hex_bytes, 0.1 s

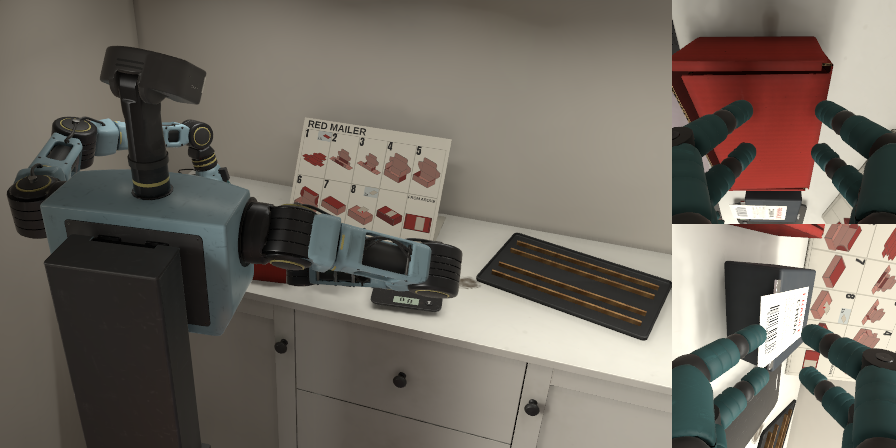R -17 946 1425, 19 46 87, 0 -88 47, 24, tips 19 -20 131, 19 20 131, -19 20 131, -19 -20 131. L -278 931 1606, 24 97 -5, 19 0 98, 44, tips 19 30 131, 19 -30 131, -19 -30 131, -19 30 131. Base. Camera 1056, 1 51 86, 100 -1 0

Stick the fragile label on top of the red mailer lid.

80379783B7FB7F782DC988008008008008008008008008008008008008008008008008008009BC800800800800800800800800800800800800800800800
